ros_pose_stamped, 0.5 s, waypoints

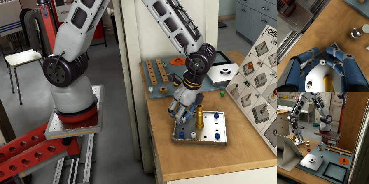R 673 -146 37, -23 26 -94, 76 65 -1, 18, tips 18 -18 147, 18 17 147, -18 17 147, -18 -18 147. Base. Camera 519 -952 600, 2 87 -48, 99 -8 -11
pose: {position: {x: 0.6734, y: -0.1461, z: 0.0371}, orientation: {x: -0.415, y: -0.893, z: -0.071, w: 0.160}}
gripper: {position: 0.0182}
thumb: {thumb_x: 0.0184, thumb_y: -0.0177, thumb_z: 0.1467}
index: {index_x: 0.0184, index_y: 0.0165, index_z: 0.1466}
middle: {middle_x: -0.0184, middle_y: 0.0174, middle_z: 0.1468}
ring: {ring_x: -0.0184, ring_y: -0.0177, ring_z: 0.1468}
base: {forward: 0.0000, left: 0.0000, turn_left: 0.000}

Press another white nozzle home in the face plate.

pose: {position: {x: 0.6733, y: -0.1461, z: 0.0574}, orientation: {x: -0.415, y: -0.893, z: -0.071, w: 0.160}}
gripper: {position: 0.0210}
thumb: {thumb_x: 0.0183, thumb_y: -0.0184, thumb_z: 0.1469}
index: {index_x: 0.0184, index_y: 0.0181, index_z: 0.1468}
middle: {middle_x: -0.0184, middle_y: 0.0183, middle_z: 0.1471}
ring: {ring_x: -0.0184, ring_y: -0.0183, ring_z: 0.1470}
base: {forward: 0.0001, left: 0.0001, turn_left: 0.000}
